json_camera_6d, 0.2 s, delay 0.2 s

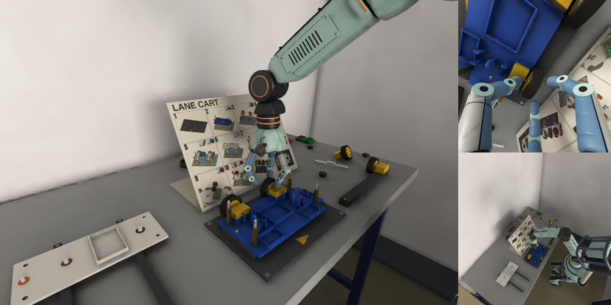R 107 74 626, 5 94 34, -64 -23 73, 48, tips 0 -32 146, 28 16 146, -27 16 146. Base. Camera 360, 0 -93 -37
{"arm": {"position": [0.107, 0.074, 0.626], "rotation": [-0.765, 0.252, -0.593, -0.642, -0.232, 0.731], "gripper": 0.048, "thumb": [0.000, -0.032, 0.146], "index": [0.028, 0.016, 0.146], "middle": [-0.027, 0.016, 0.146]}, "base": [0.000, 0.000, 0.000]}

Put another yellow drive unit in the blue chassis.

{"arm": {"position": [0.107, 0.047, 0.617], "rotation": [-0.765, 0.252, -0.593, -0.642, -0.232, 0.731], "gripper": 0.048, "thumb": [0.000, -0.032, 0.146], "index": [0.027, 0.016, 0.146], "middle": [-0.027, 0.016, 0.146]}, "base": [0.000, 0.000, 0.000]}
